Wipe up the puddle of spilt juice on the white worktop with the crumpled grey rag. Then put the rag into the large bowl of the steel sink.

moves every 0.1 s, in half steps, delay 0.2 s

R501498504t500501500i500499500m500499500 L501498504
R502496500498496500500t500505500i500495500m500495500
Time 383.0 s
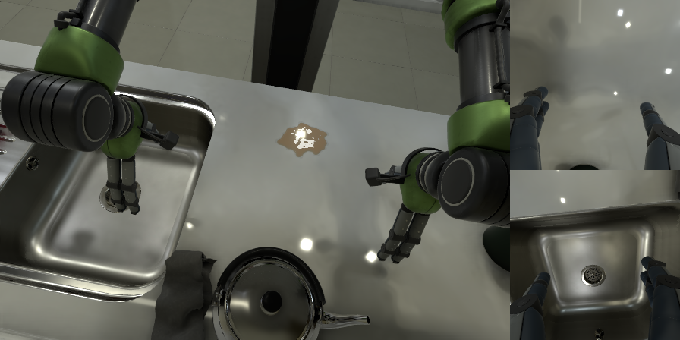C558 R460616322500600500483500401127t500425646i512574647m488574647e470530385 L568617304500600500517500599126t500575645i512426647m488426647e579530366

R503494493496490501500t500506500
R507488481492478501500t500506500i500498500m500498500
R509484468486462502500t500510503i500493502m500493502
R515478453480444503500t500503500i500497500m500497500
R519474444476430504500t500509499i500490499m500490499
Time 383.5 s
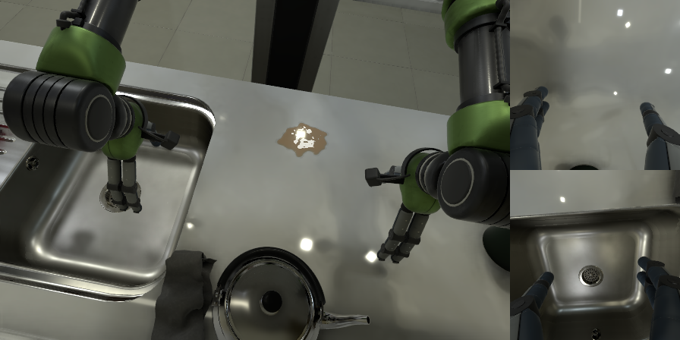C558 R460616320500600498490498401120t500432646i512569647m488569647e472530385 L568617304500600500517500599126t500575645i512426647m488426647e579530366

R527472439477420506500t500507498i500492499m500492499
R529474439477416506500t500509499i500491499m500491499
R531478440477414508500t500511500i500489500m500489500
R532482444477414510500t500510500i500489500m500489500
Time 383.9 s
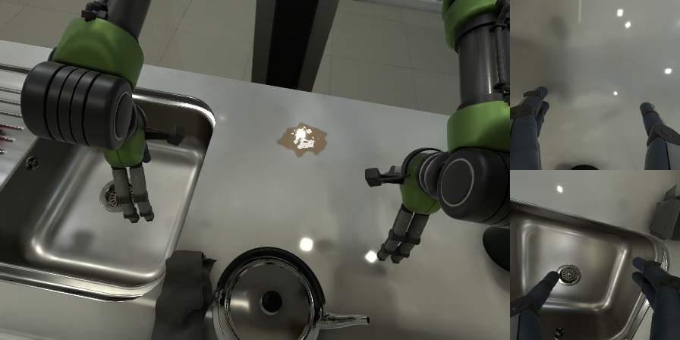C558 R463612311501599486527486405100t500442646i512559647m488559647e476531385 L568617304500600500517500599126t500575645i512426647m488426647e579530366

R532486446478414512500t500512500i500488500m500488500
R532488444478412512500t500504500i500497500m500497500
R532488444478412512500t500513499i500490500m500490500
R532490444478412512500t500503500i500496500m500496500
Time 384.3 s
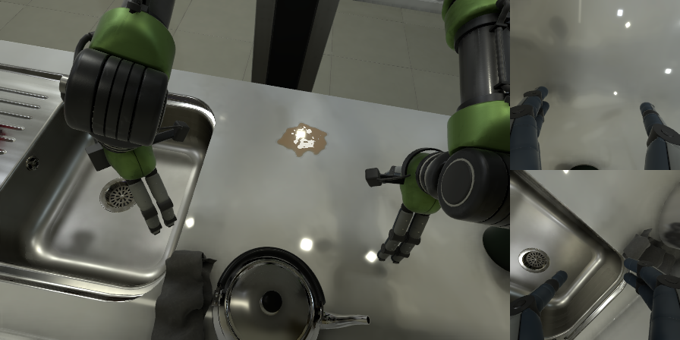C558 R468610301506597476567478429075t500454646i512546647m488546647e480533387 L568617304500600500517500599126t500575645i512426647m488426647e579530366

R534490446476414514500t500510500i500488500m500488500
R532492446476414514500t500505500i500495500m500495500
R532494450476414512500i500495500m500495500
R531496454478414512500t500503500
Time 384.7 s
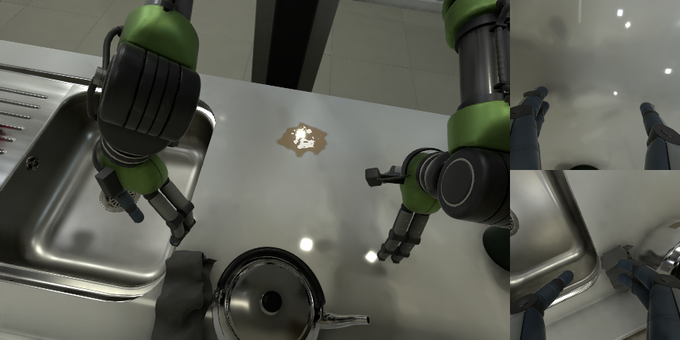C558 R474608292513594469593477471059t500462646i512538647m488538647e482535390 L568617304500600500517500599126t500575645i512426647m488426647e579530366

R528500463478414514500t500509499i500493499m500493499
R525502470476414514500t500502500i500496500m500496500
R522504476474420516500t500506499i500494499m500494499
R518504483474428516500t500497500i500500501m500500501
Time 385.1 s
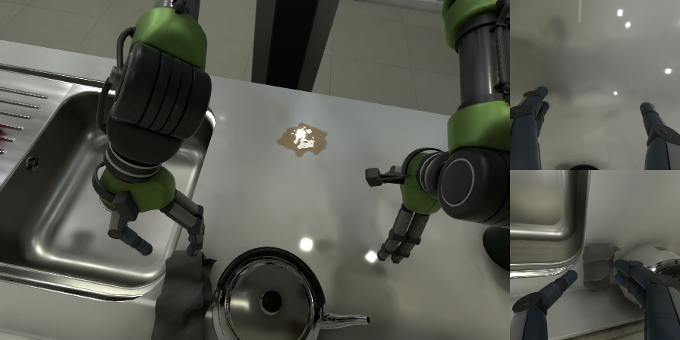C558 R479608284522592467597484520047t500469645i512533646m488533646e482537392 L568617304500600500517500599126t500575645i512426647m488426647e579530366

R511502490478444516500i500501500m500501500
R505500495484460511500
R502500498489476508500
hold
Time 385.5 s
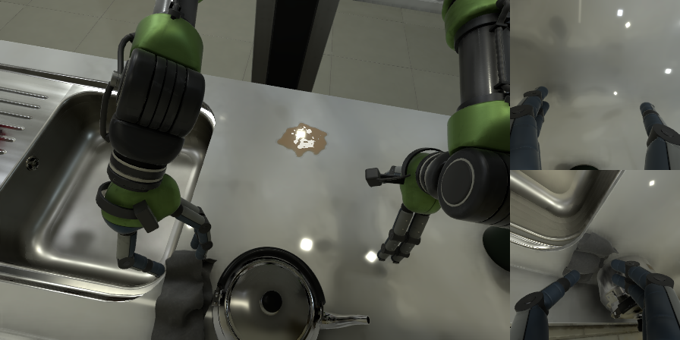C558 R482609281527590465583496556047t500468645i512532647m488532647e481540395 L568617304500600500517500599126t500575645i512426647m488426647e579530366

hold
hold
hold
hold
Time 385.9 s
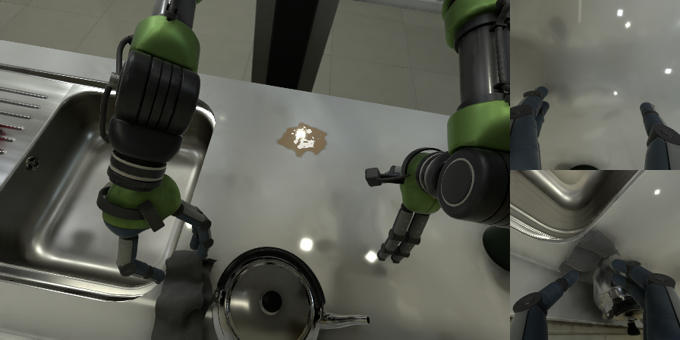C558 R482609280528589465578500562048t500467645i512532647m488532647e481540396 L568617304500600500517500599126t500575645i512426647m488426647e579530366

hold
R501496506
hold
R501496506
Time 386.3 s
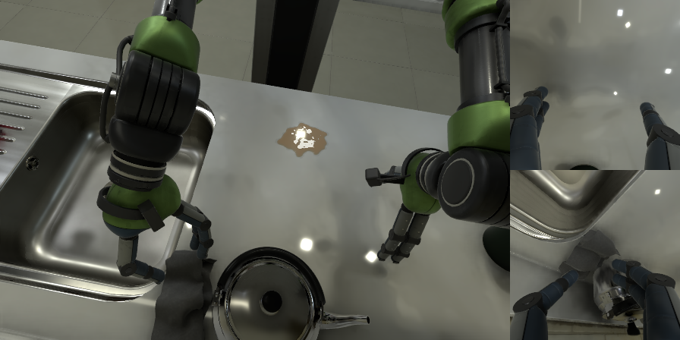C558 R482609280528589464579500562048t500467645i512532647m488532647e481540396 L568617304500600500517500599126t500575645i512426647m488426647e579530366

hold
hold
R500500502
R502506500
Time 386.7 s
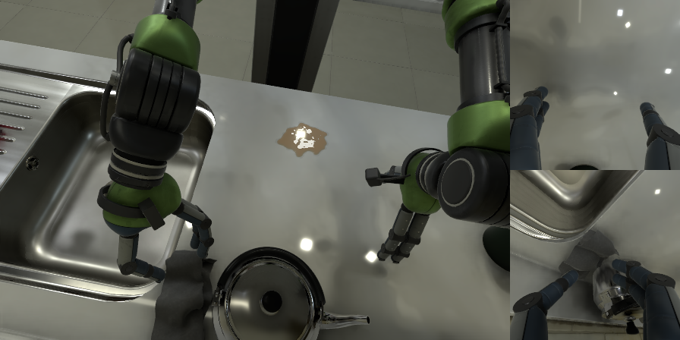C558 R482609281528589464579500562048t500467645i512532647m488532647e481540397 L568617304500600500517500599126t500575645i512426647m488426647e579530366

R506516497
R507534493
R509546491
R507554491
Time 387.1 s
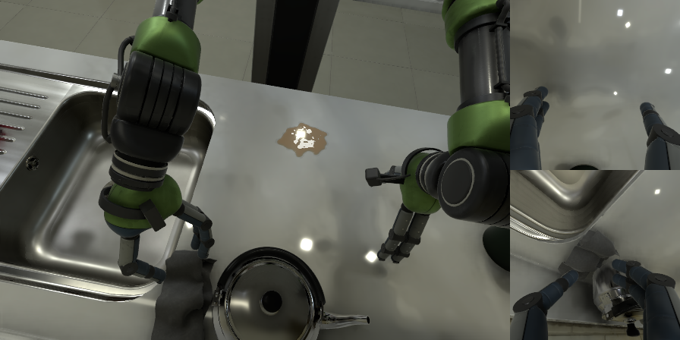C558 R482610280528589464579500562048t500467645i512532647m488532647e481539395 L568617304500600500517500599126t500575645i512426647m488426647e579530366

R505554495
R504546499
R502534502t500504500i500496500m500496500
R503520506t500506499i500495499m500495499
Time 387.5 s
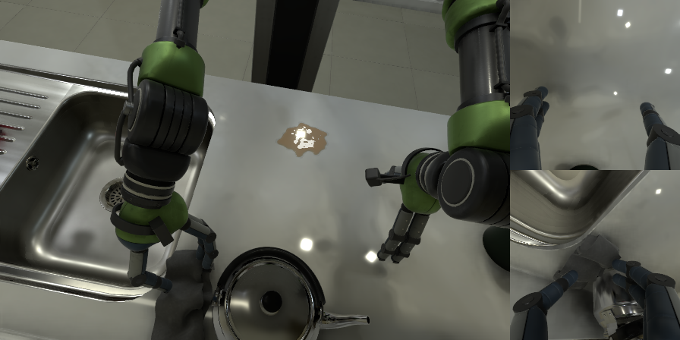C558 R483619278528589464579500562048t500467645i512532647m488532647e482534388 L568617303500600500517500599126t500575645i512426647m488426647e579530366

Rt500518495i500486497m500486497
R502504510t500528489i500477493m500477493
R502504510t500528488i500476493m500477493
R503502508t500521491i500480494m500481494
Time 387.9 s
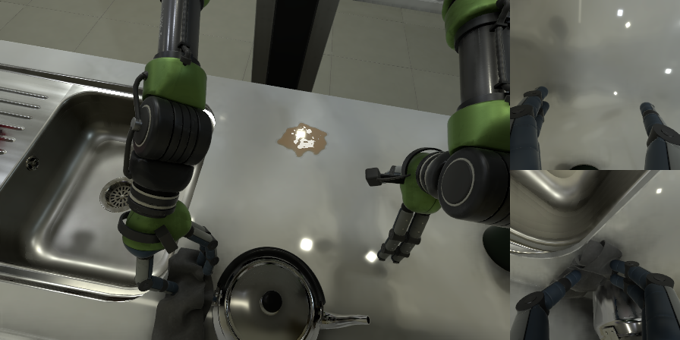C558 R484622278528589464579500562029t500479643i512524645m488524645e482531386 L569617304500600500517500599126t500575645i512426647m488426647e579530366

R503498508t500512497i500487497m500487497
R503496508i500488497m500488497
R504496510t500512496i500487496m500487496
R503498508
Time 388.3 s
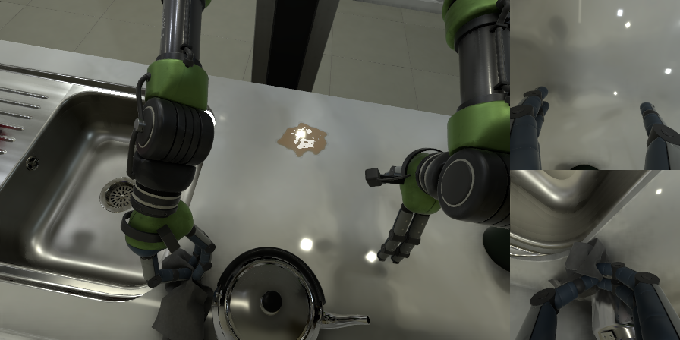C558 R484623279528589464579500562000t500496637i512509642m488509642e482532387 L568617303500600500517500599126t500575645i512426647m488426647e579530366

Rt500510496i500488496m500489496
Rt500507498i500491498m500491497
Rt500514493i500485494m500486493
Rt500516491i500484493m500484492
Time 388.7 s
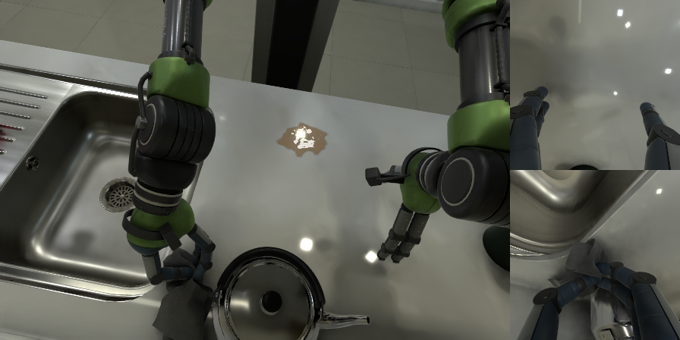C558 R485623279528589464579500562000t500496639i512509643m488508644e482533387 L568617304500600500517500599126t500575645i512426647m488426647e579530366

Rt500517491i500483492m500483492
hold
hold
Ri500482492m500483491
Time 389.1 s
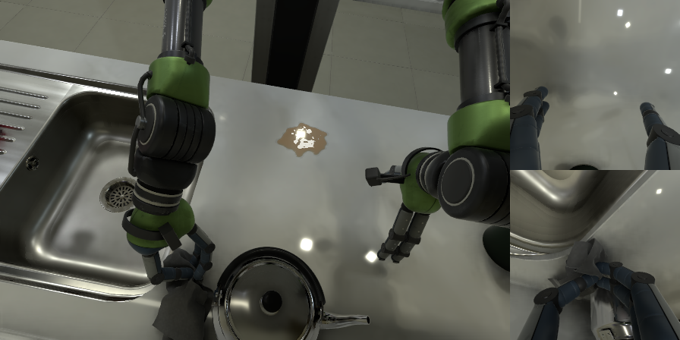C558 R485623279528589464579500562000t500496639i512508644m488508644e482533387 L568617304500600500517500599126t500575645i512426647m488426647e579530366

Rt500517490
hold
hold
Rm500482491
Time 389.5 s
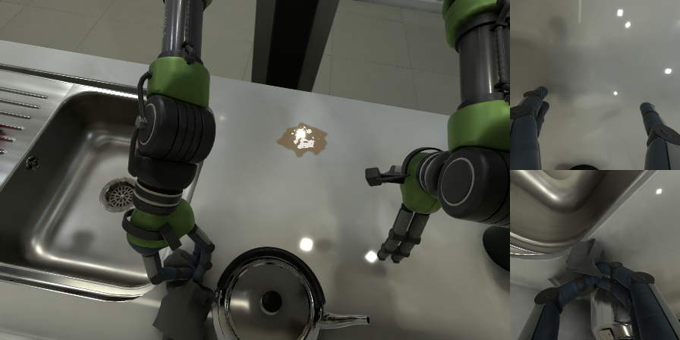C558 R485623279528589464579500562000t500496640i512508644m488508644e482533387 L568617304500600500517500599126t500575645i512426647m488426647e579530366

hold
hold
hold
hold
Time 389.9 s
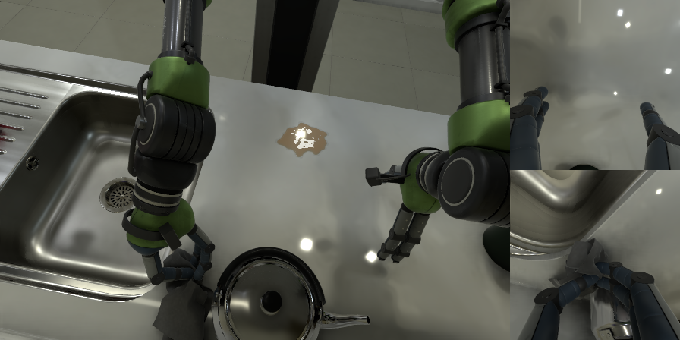C558 R485623279528589464579500562000t500496640i512508644m488508644e482533387 L568617304500600500517500599126t500575645i512426647m488426647e579530366

hold
hold
hold
hold
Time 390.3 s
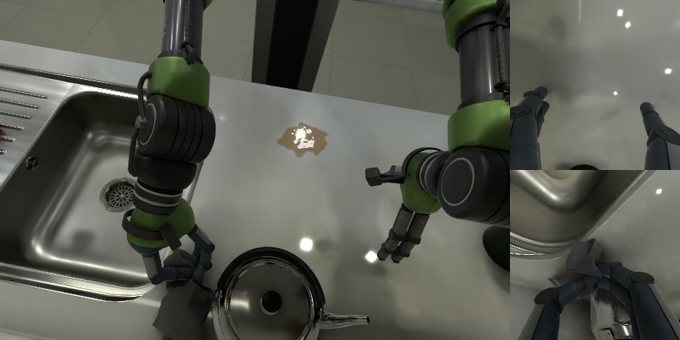C558 R485623279528589464579500562000t500496640i512508644m488508644e482533387 L568617304500600500517500599126t500575645i512426647m488426647e579530366

hold
hold
hold
hold
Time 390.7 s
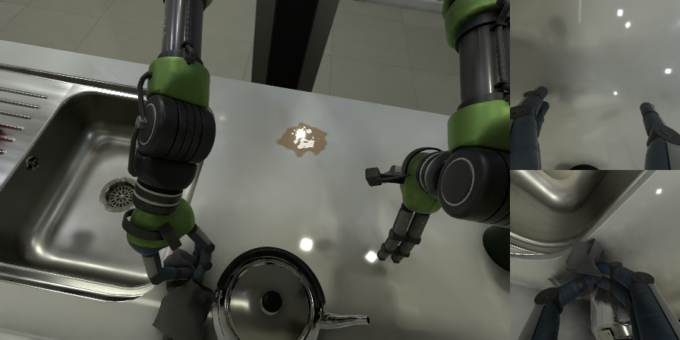C558 R485623279528589464579500562000t500496640i512508644m488508644e482533387 L568617304500600500517500599126t500575645i512426647m488426647e579530366

hold
hold
hold
hold
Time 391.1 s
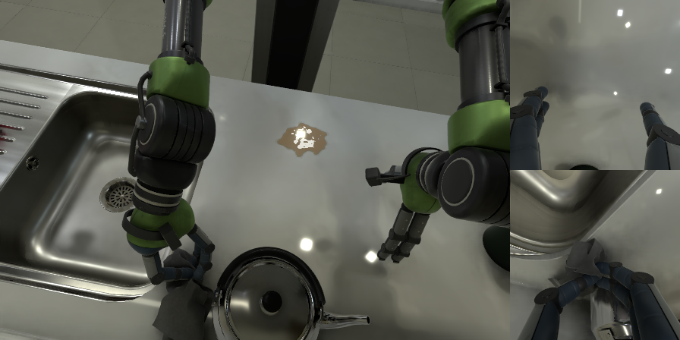C558 R485623279528589464579500562000t500496640i512508644m488508644e482533387 L568617304500600500517500599126t500575645i512426647m488426647e579530366

R499490508
R496476513
R493448521
R493418532500498500500i500482491
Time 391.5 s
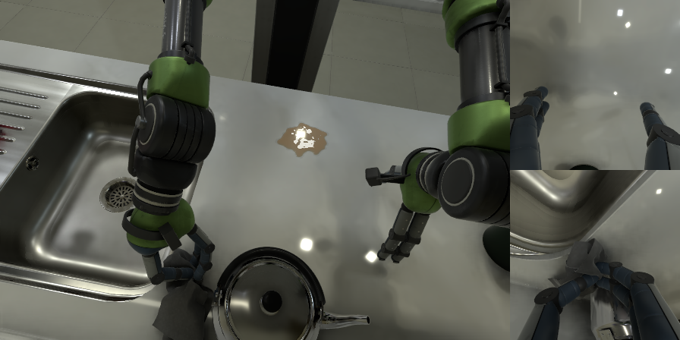C558 R485622279528589464579500562000t500496640i512508644m488508644e482534389 L568617304500600500517500599126t500575645i512426647m488426647e579530366

R499392543501494504500
R507374554502490510500
R521368568505484515500
R533368582505478519500
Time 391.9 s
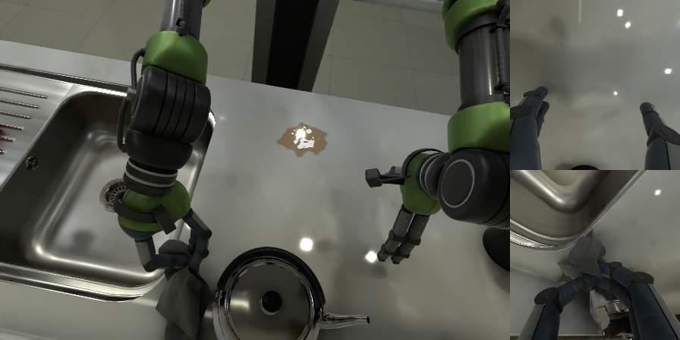C558 R484610284527590465578501563000t500496640i512508644m488508644e482543401 L568617303500600500517500599126t500575645i512426647m488426647e579530366

R549384602505472521500
R560406618504468524500
R574440632504464528500
R583468639505462532500
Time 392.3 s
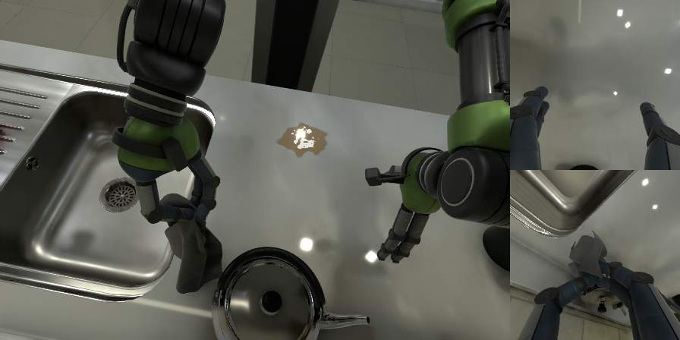C558 R489591296521593469570508571000t500496640i512508644m488508644e484550414 L568617304500600500517500599126t500575645i512426647m488426647e579530366

R586494644505460532500
R586510646507460529500
R581534641510460527500
R577556636512462524500
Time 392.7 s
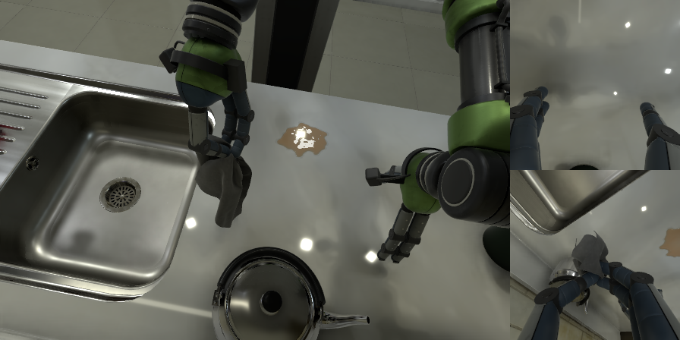C558 R501585318511596474552516584000t500496640i512508644m488508644e486555432 L568617304500600500517500599126t500575645i512426647m488426647e579530366

R570584620514464522500
R562604608511468518500
R551610591510472515500
R541604577508476511500
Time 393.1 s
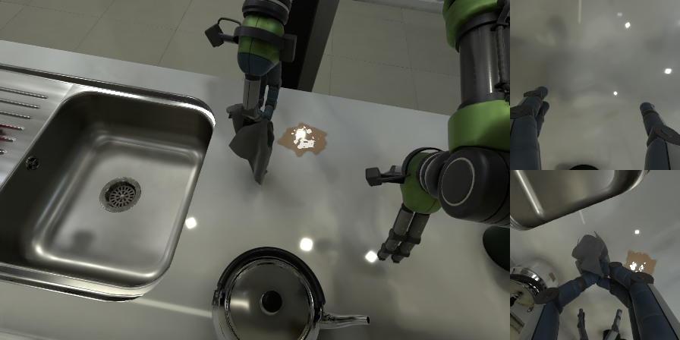C558 R513594338503598482532517593000t500496640i512508644m488508644e484557445 L568617304500600500517500599126t500575645i512426647m488426647e579530366

R529582556505482507500
R519558540503488506500
R510532523
hold
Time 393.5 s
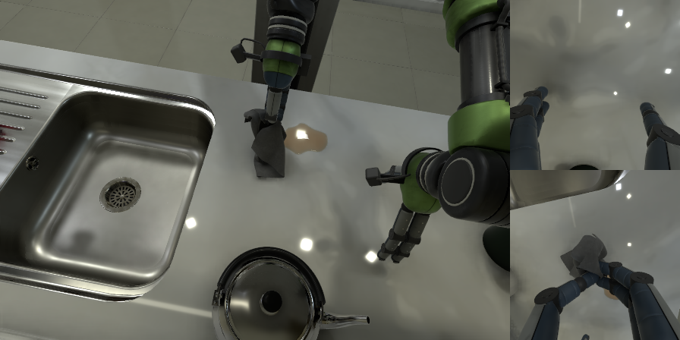C558 R519610350498599486519515597000t500496640i512508644m488508644e481557451 L568617304500600500517500599126t500575645i512426647m488426647e579530366

hold
hold
hold
hold
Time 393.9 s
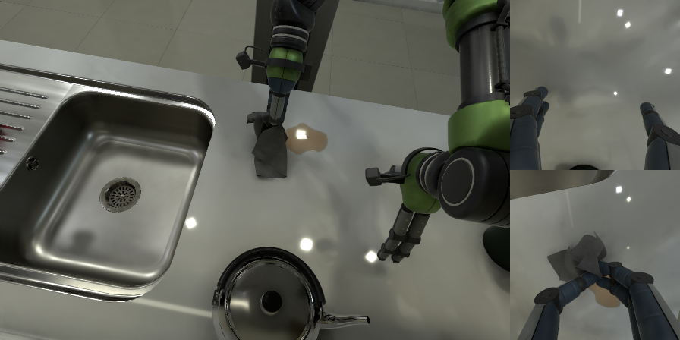C558 R520613352497599486517514597000t500496640i512508644m488508644e481557452 L568617304500600500517500599126t500575645i512426647m488426647e579530366

hold
hold
hold
hold
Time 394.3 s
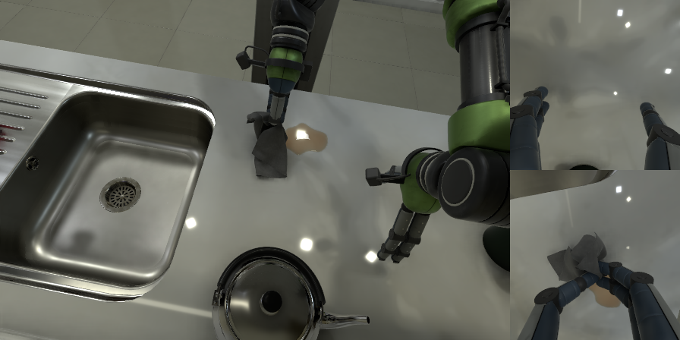C558 R520613352497599486517514597000t500496640i512508644m488508644e481557452 L568617304500600500517500599126t500575645i512426647m488426647e579530366

hold
hold
hold
hold
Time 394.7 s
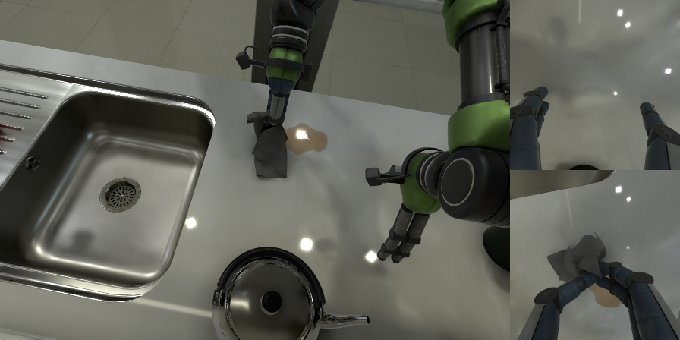C558 R520613352497599486517514597000t500496640i512508644m488508644e481557452 L568617304500600500517500599126t500575645i512426647m488426647e579530366

hold
hold
hold
hold
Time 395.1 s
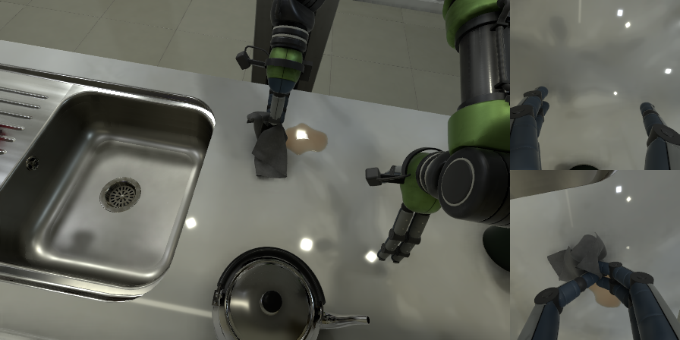C558 R520613352497599486517514597000t500496640i512508644m488508644e481557452 L568617304500600500517500599126t500575645i512426647m488426647e579530366

hold
hold
hold
hold
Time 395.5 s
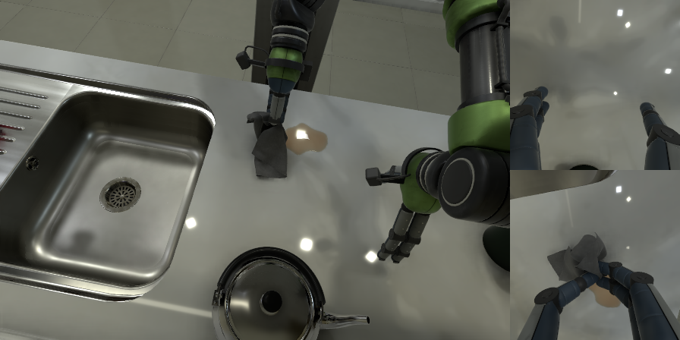C558 R520613352497599486517514597000t500496640i512508644m488508644e481557452 L568617304500600500517500599126t500575645i512426647m488426647e579530366

hold
hold
hold
hold
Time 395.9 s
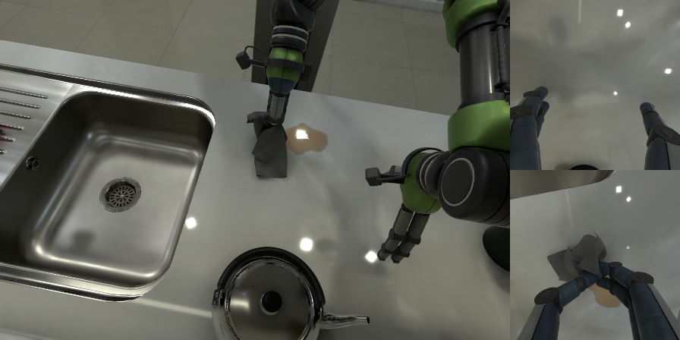C558 R520613352497599486517514597000t500496640i512508644m488508644e481557452 L568617304500600500517500599126t500575645i512426647m488426647e579530366

hold
hold
hold
hold
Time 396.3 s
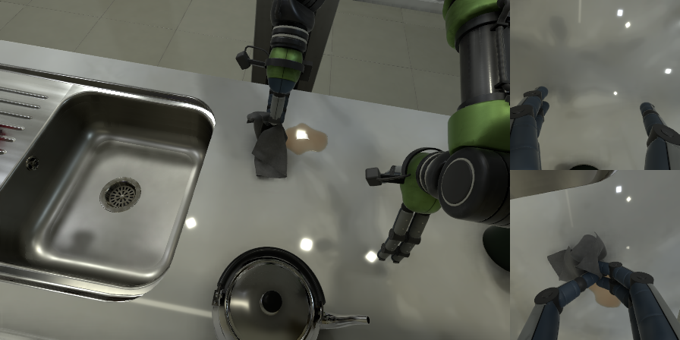C558 R520613352497599486517514597000t500496640i512508644m488508644e481557452 L568617304500600500517500599126t500575645i512426647m488426647e579530366

hold
hold
hold
hold
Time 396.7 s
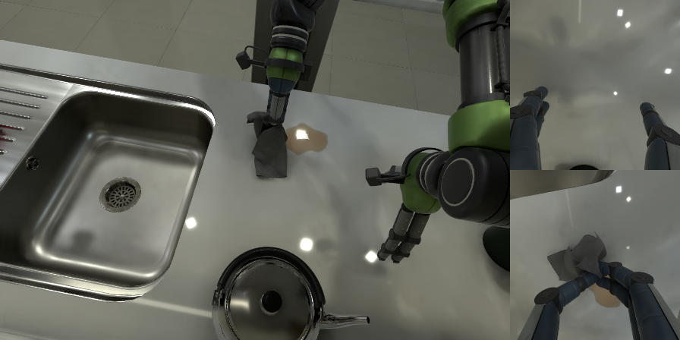C558 R520613352497599486517514597000t500496640i512508644m488508644e481557452 L568617304500600500517500599126t500575645i512426647m488426647e579530366

hold
hold
hold
hold
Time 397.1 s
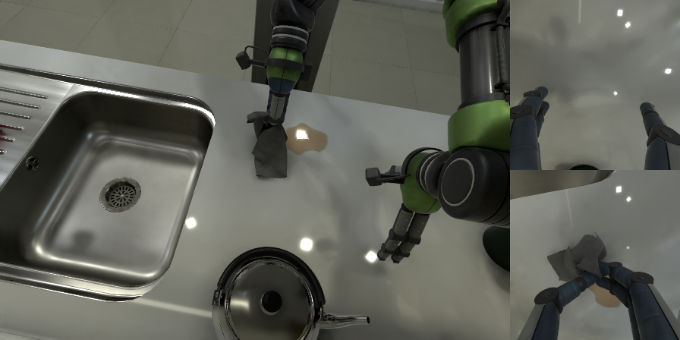C558 R520613352497599486517514597000t500496640i512508644m488508644e481557452 L568617304500600500517500599126t500575645i512426647m488426647e579530366

hold
hold
hold
hold
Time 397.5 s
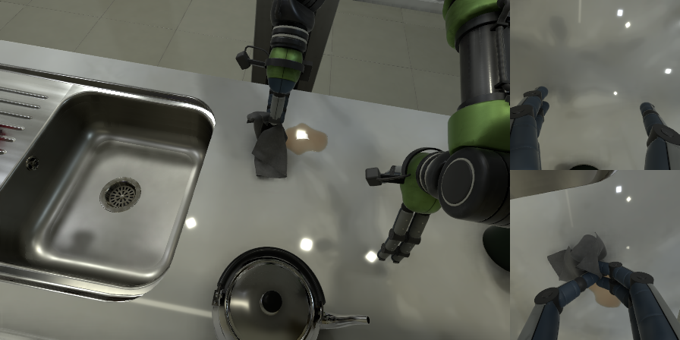C558 R520613352497599486517514597000t500496640i512508644m488508644e481557452 L568617304500600500517500599126t500575645i512426647m488426647e579530366

hold
R506512501
R512526500
R526544498
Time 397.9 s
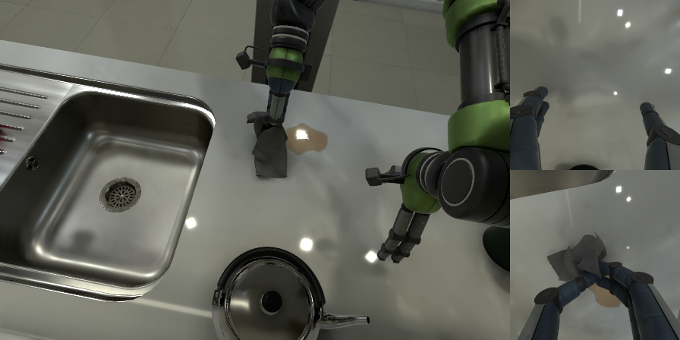C558 R520613352497599486517514597000t500496640i512508644m488508644e481557452 L568617304500600500517500599126t500575645i512426647m488426647e579530366

R536556496
R548548494
R556534493
R560516492
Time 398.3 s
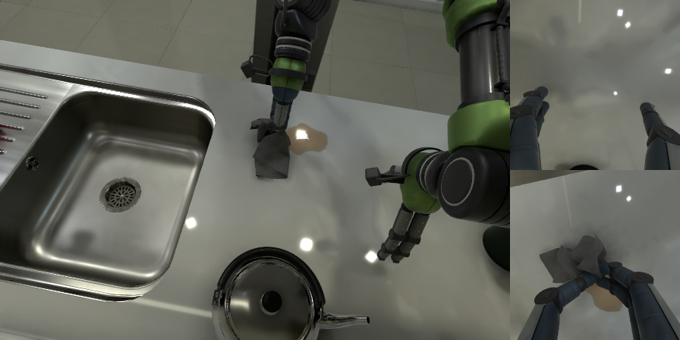C558 R524620351497599486517514597000t500496640i512508644m488508644e483557448 L568617304500600500517500599126t500575645i512426647m488426647e579530366

R562506492
R564500492
R562500492
R563498490
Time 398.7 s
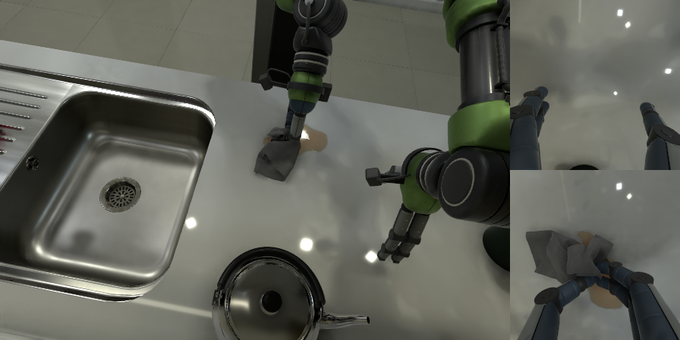C558 R533623350497599486517514597000t500496640i512508644m488508644e487557443 L568617304500600500517500599126t500575645i512426647m488426647e579530366

R563498490
R563498490
R562500492
R562498492
